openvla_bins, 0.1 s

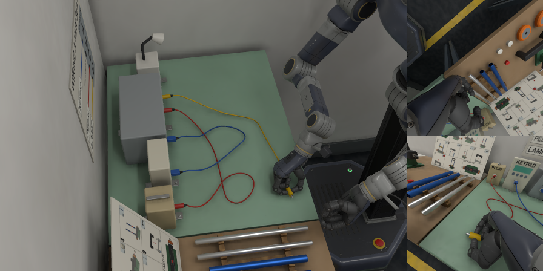R 262 182 1543, 11 90 42, -97 19 -13, 2, tips 18 33 106, 18 57 107, 6 44 73, -10 40 65, -21 39 58. L 308 221 1329, -98 17 -9, -5 -70 -71, 15, tips 17 -26 106, 17 -68 108, 7 -44 74, -10 -40 66, -21 -39 59. Base. Camera 1306, -2 -64 -77

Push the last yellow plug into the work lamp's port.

125 119 122 128 129 129 1 128 128 128 128 128 128 128 128 127 128 128 127 128 128 127 128 128 128 128 128 128 40 128 128 128 128 128 128 128 128 128 128 128 128 128 128 128 128 128 128
